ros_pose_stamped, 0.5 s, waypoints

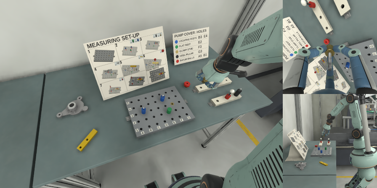R 373 -226 171, 38 -22 -90, -38 85 -37, 19, tips 0 -18 146, 15 9 146, -15 9 146. Base. Head -18 52. Camera 45 187 624, 59 -19 -79, -31 -95 0
pose: {position: {x: 0.3726, y: -0.2264, z: 0.1710}, orientation: {x: -0.229, y: 0.947, z: -0.156, w: 0.164}}
gripper: {position: 0.0192}
thumb: {thumb_x: 0.0000, thumb_y: -0.0178, thumb_z: 0.1461}
index: {index_x: 0.0149, index_y: 0.0088, index_z: 0.1459}
middle: {middle_x: -0.0152, middle_y: 0.0092, middle_z: 0.1463}
base: {forward: 0.0000, left: 0.0000, turn_left: 0.000}
head: {pan: -0.311, tilt: 0.907}

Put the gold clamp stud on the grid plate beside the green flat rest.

pose: {position: {x: 0.3750, y: -0.1156, z: 0.1225}, orientation: {x: -0.381, y: 0.924, z: -0.027, w: 0.037}}
gripper: {position: 0.0043}
thumb: {thumb_x: 0.0000, thumb_y: -0.0060, thumb_z: 0.1403}
index: {index_x: 0.0001, index_y: 0.0007, index_z: 0.1380}
middle: {middle_x: 0.0006, middle_y: -0.0015, middle_z: 0.1374}
base: {forward: -0.0002, left: 0.0000, turn_left: 0.000}
head: {pan: -0.308, tilt: 0.907}
